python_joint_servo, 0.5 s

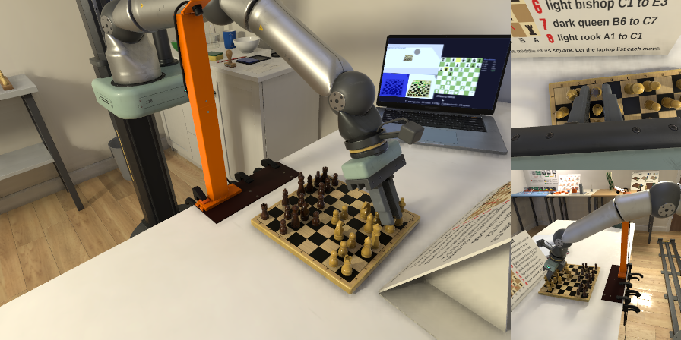R joints -15 77 -21 44 24 34 -2, 845 95 790, 47 0 -88, 0 -100 0, 16. Torso joints 530. Camera 1032 -346 1169, -67 52 -53, 65 76 -7
arm.servo_j([-0.269, 1.349, -0.366, 0.774, 0.421, 0.586, -0.026])
arm.gripper.move(0.016)
torso.move(0.530)

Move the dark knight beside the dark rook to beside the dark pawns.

arm.servo_j([-0.283, 1.281, -0.376, 0.823, 0.412, 0.617, -0.013])
